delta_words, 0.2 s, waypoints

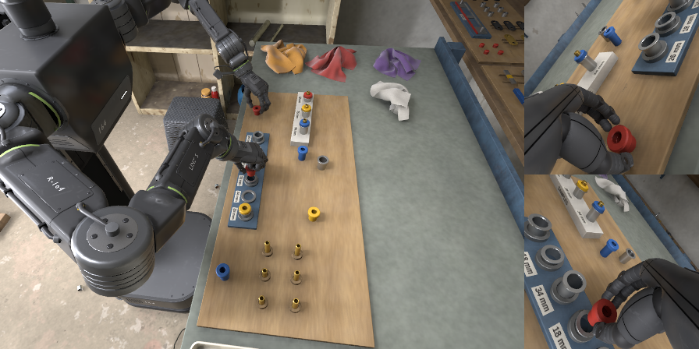R -42 599 494, 4 100 2, 93 -5 36, 23, tips 12 22 104, 20 58 105, 5 57 105, -9 35 47, -18 35 43. L -30 639 794, 4 100 -3, -81 5 59, 34, tips 13 -16 104, 19 -63 106, 5 -62 105, -8 -34 55, -18 -32 50. Base. Camera 1539, -2 79 62, 100 2 0

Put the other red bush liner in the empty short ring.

R left 1 down 6 close 15t501513497i499493498m500495498r501499501l501499500 L right 1 up 1 tipaway 0 open 1t500500500i500500500m500499500r500500500l500500499 B500499500
